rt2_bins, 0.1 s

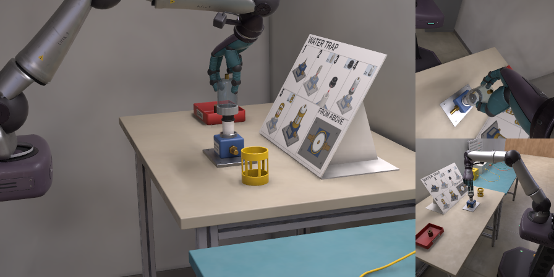R 580 1 178, 0 0 -100, -40 91 0, 41, tips 15 19 124, 24 74 125, 6 75 125, -10 42 56, -22 41 51. Base. Camera 137 -1566 494, 23 94 -26, 97 -25 -3

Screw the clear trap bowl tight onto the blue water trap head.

0 128 128 124 128 128 134 186 128 128 128 128 128 128 128 128 128 128 128 128 128 128 128 128 128 128
